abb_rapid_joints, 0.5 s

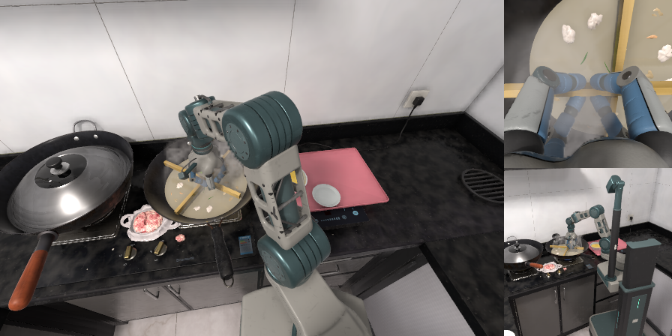R joints -31 -8 18 106 0 56 22, 490 324 144, 0 0 -100, 95 31 0, 16, tips 0 -17 156, 17 0 156, 0 18 157, -18 0 157. Torso joints 595. Base. Head 2 49. Camera 18 166 757, 66 2 -75, 3 -100 0
MoveAbsJ [-31.1,-8.5,18.0,106.1,0.0,55.7,21.6], vmax, fine, tool0;
g_MoveTo 15.7;
Set_thumb [0.0,-16.9,156.2];
Set_index [17.3,0.0,156.3];
Set_middle [0.0,17.8,156.6];
Set_ring [-18.0,0.0,156.9];
Set_torso [594.9];
Set_base [0.0,0.0,0.0];
Set_head [1.7,48.6];

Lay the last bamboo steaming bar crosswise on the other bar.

MoveAbsJ [-29.4,-7.9,19.5,105.4,-0.1,54.9,19.3], vmax, fine, tool0;
g_MoveTo 1.2;
Set_thumb [0.0,-3.4,149.4];
Set_index [-2.7,-2.0,144.4];
Set_middle [-1.0,-2.2,145.6];
Set_ring [3.0,-2.0,144.9];
Set_head [1.8,48.6];
